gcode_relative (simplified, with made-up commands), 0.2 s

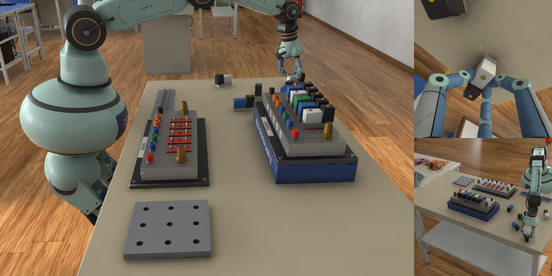R 682 226 853, 19 -1 -98, -29 96 -6, 16, tips 0 -23 146, 5 11 140, -6 11 140. Base. Camera 306 -1178 1294, 2 90 -44, 100 -3 -2

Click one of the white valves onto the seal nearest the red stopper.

G91 G1 X0.0 Y0.0 Z0.0 A0.0 B0.0 C0.0 S1.0
M100 (index) 0.4 0.2 1.5
M100 (middle) 0.5 0.1 1.0
